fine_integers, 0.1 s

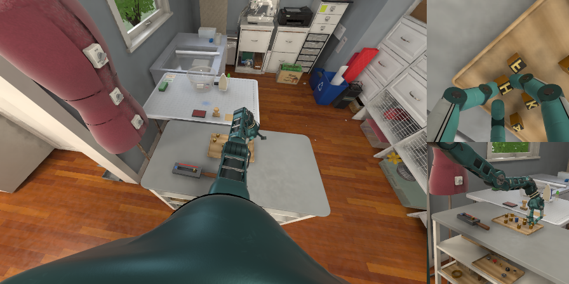R 644 -123 774, 0 0 -100, -32 95 0, 21, tips 0 -7 152, 22 13 157, -20 12 152. Base. Camera 102 10 1495, 57 8 -82, 14 -99 0
64426,-12261,77417,5038,-30964,40,2098,0,-712,15152,2229,1287,15665,-2035,1175,15230,0,0,0

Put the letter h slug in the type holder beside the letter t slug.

64432,-12262,78906,5038,-30970,36,654,0,-149,14870,1328,798,15355,-2052,1211,15242,0,0,-5
